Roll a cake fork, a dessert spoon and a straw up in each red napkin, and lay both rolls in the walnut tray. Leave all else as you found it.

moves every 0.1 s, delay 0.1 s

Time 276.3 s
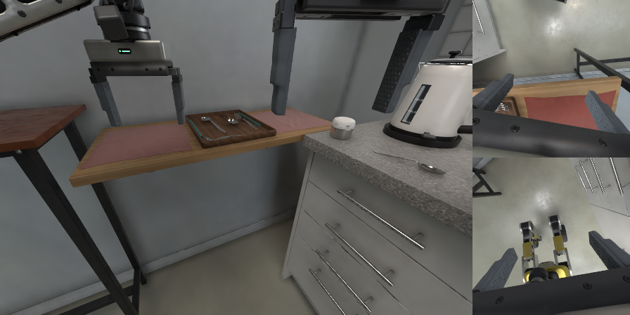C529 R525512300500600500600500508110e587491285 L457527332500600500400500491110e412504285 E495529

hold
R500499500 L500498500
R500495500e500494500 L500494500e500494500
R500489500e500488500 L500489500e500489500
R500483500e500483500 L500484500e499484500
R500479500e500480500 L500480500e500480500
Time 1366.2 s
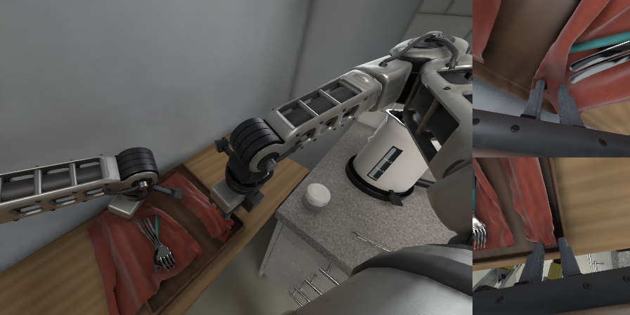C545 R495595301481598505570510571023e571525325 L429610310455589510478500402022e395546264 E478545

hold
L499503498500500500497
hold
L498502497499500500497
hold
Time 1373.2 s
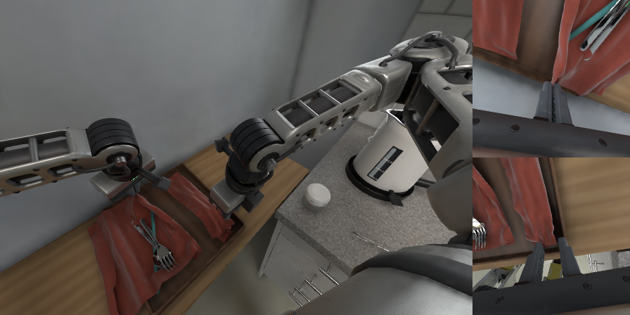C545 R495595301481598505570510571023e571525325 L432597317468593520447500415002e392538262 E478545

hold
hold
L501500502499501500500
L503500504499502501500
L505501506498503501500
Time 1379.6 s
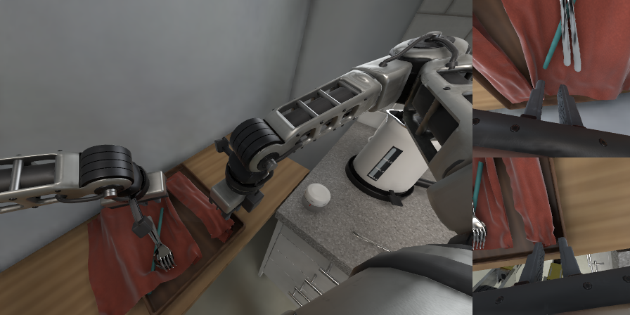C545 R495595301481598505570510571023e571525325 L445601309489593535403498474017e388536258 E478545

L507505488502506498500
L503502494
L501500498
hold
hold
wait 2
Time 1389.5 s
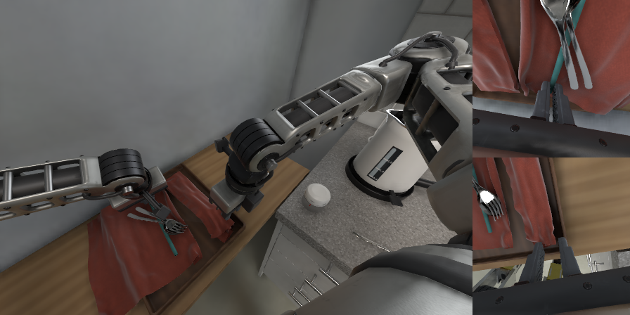C545 R495595301481598505570510571023e571525325 L437608317476592531421500438006e392543261 E478545

L500502501499499499500
L500501501
hold
hold
L500500500500500500504
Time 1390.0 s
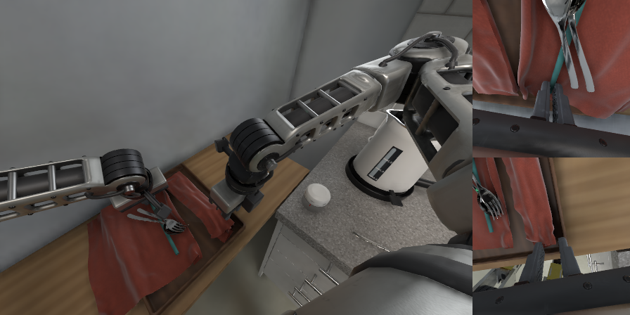C545 R495595301481598505570510571023e571525325 L437609317477593529422500437006e392543261 E478545

hold
L500500500500500500507
hold
hold
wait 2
L500498500
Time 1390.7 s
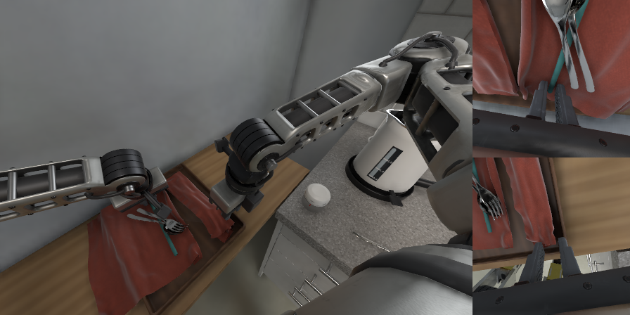C545 R495595301481598505570510571023e571525325 L437609317477593529422500437013e392543261 E478545

L500496500
L500494499
L500493499
L500495500
hold
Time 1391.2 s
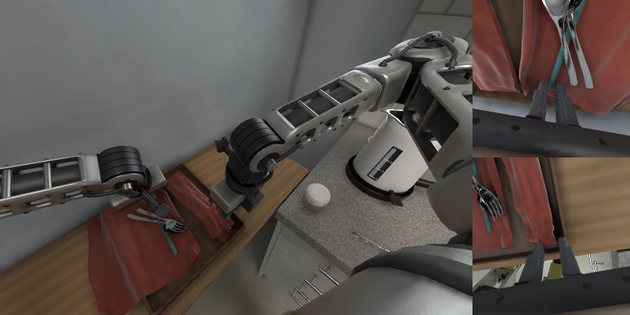C545 R495595301481598505570510571023e571525325 L437606317477593529422500437013e391542261 E478545

hold
L501498499499498499505
R501501501 L502494497498496498504
R502501502499500500500 L502491496496494498500
R503500502 L503489494495491497500
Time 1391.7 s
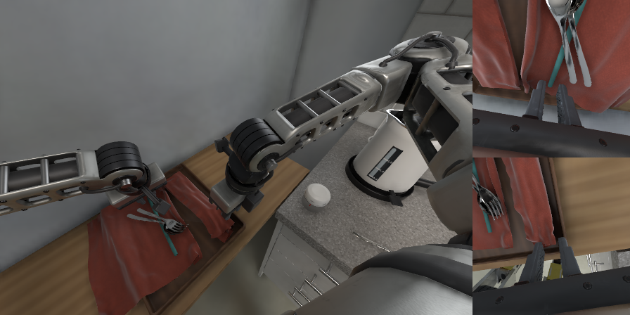C545 R495596301481598505570510571023e572525325 L438605316477594526425500434018e392541262 E478545

R504500501499499500500 L504491493495489495500
R504500501498499500500 L505493491495488494504
R504500501 L506495490495488493500
R504500502498500499500 L508496490495488493503
R504500502 L509497489495488493500
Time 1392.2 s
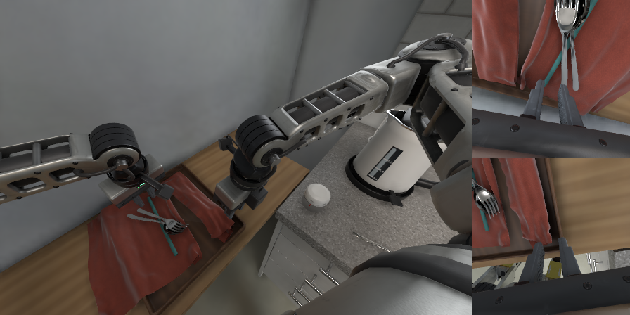C545 R497596302481598501569512571023e575526324 L440600312484598513440501420025e392541262 E478545

R504500502499500500500 L509498488495488493500
R504500501498500500500 L509500487495488493500
R504500501 L509502487496488493504
R504500502499500499500 L508505488497489494500
R504500501499500499503 L508507490498490495500
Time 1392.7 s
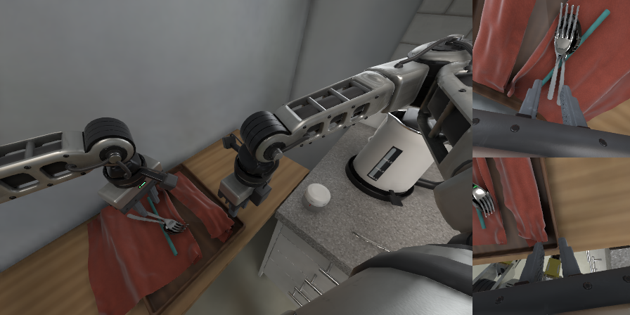C545 R500596303482598499569514571023e578526323 L445600305495600502460500408029e391543260 E478545

R503500501 L507507492498492496500
R502500500499500500500 L506506493499495497500
R501500500499500500496
L501501499500499500504
hold
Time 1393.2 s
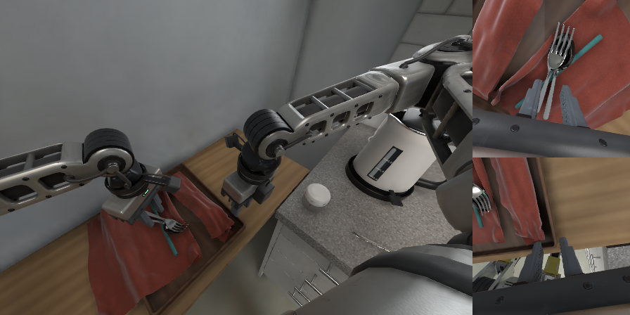C545 R501596303482598497569515571022e579526322 L448603302500600500470500405029e390546259 E478545

hold
L500500500500501500497
hold
hold
hold
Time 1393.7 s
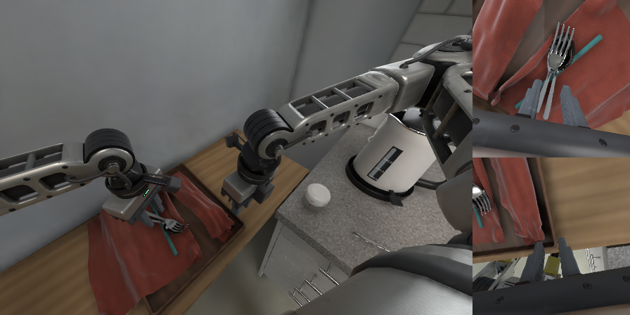C545 R501596303482598497569515570022e579526322 L448603302500600500470500405030e390546259 E478545

hold
L500502500500499500500
L500504500500499500503
L500506500
L501506500
L501506500500500500497
L501506499
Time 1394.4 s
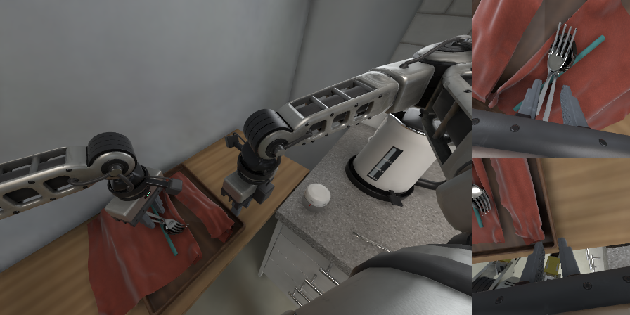C545 R501596303482598497569515571022e579526322 L448606302500600500471500404033e391547259 E478545

L501505499500499500500
L501504500
L500504500
hold
L500501500
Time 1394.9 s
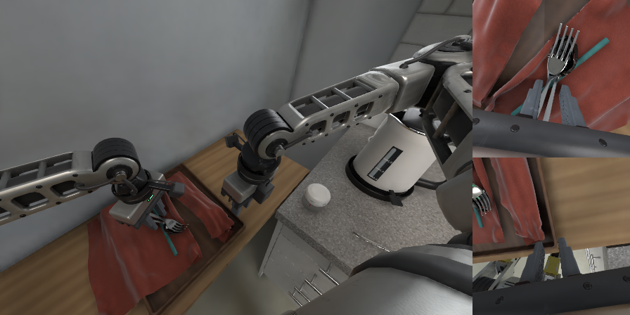C545 R501596303482598497569515571022e579526322 L449608301500600500471500404027e391548259 E478545

hold
hold
L500500500500500500493
hold
hold
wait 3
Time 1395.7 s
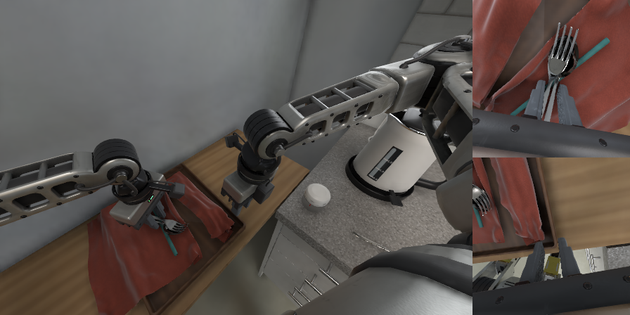C545 R501596303482598497569515571022e579526322 L449608301500600500471500404020e391548259 E478545

L500500500500500500495
hold
L500500500500500500496
hold
L500500500500500500497
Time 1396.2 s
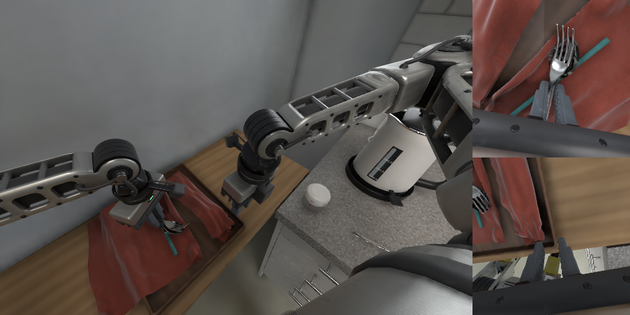C545 R501596303482598497569515571022e579526322 L449608301500600500471500404011e391548259 E478545

hold
L500500500500500500493
hold
hold
hold
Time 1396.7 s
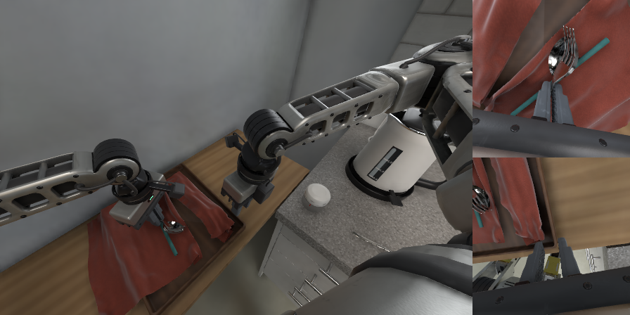C545 R501596303482598497569515571022e579526322 L449608301500600500471500404005e391548259 E478545

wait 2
L500498500
L500496500500501499500
L500494500
L500493499500502500500
L499493499500503500500
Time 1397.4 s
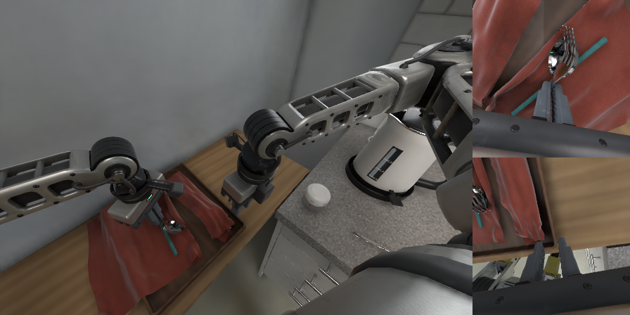C545 R501596303482598497569515571022e579526322 L449606301500600500470500404005e391547259 E478545

L499494499500504500500
L499496498500505500500
L500497498500505500500
L500497498500504500500
L500498497500504500500
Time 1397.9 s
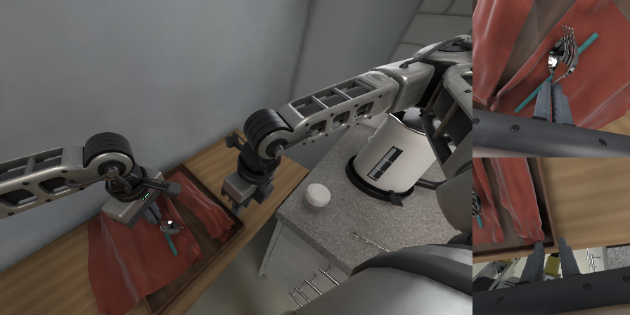C545 R501596303482598497569515571022e579526322 L449604300500600500463500407005e390546258 E478545

L500499497500503500500
hold
L500499500499501500500
hold
L500500500
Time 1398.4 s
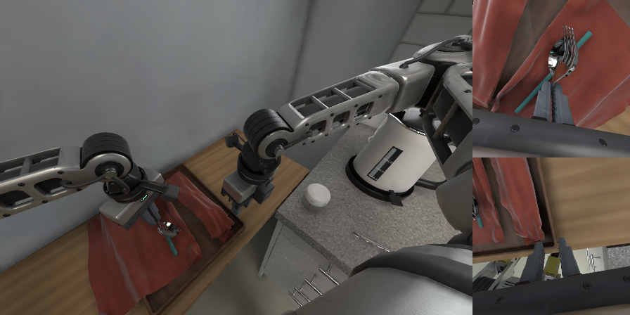C545 R501596303482598497569515570022e579526322 L448603300500600499459499409005e390546258 E478545

hold
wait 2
L500499499501501500500
L500499498501503500500
L499500498500506500500
L499500497500508500500
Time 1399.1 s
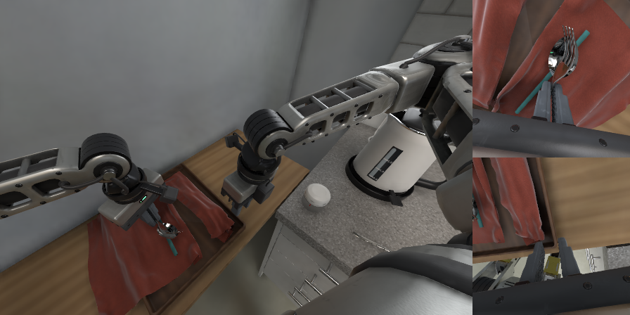C545 R501596303482598497569515571022e579526322 L448603299500600500454500411005e389546257 E478545

L499500496500508500500
L499500495500509500500
L499500496500510500500
L499500497500510500500
L500500497500510500500
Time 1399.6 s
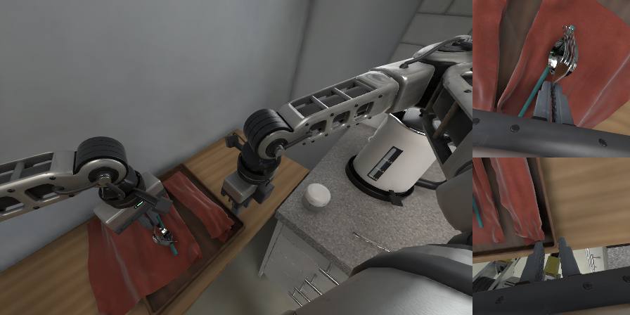C545 R501596303482598497569515571022e579526322 L448604297500600500439500420005e388545256 E478545

L501500497500510500500
L500501497500510500500
L500502497500510500500
L500503498500509500500
L501504499500508500500
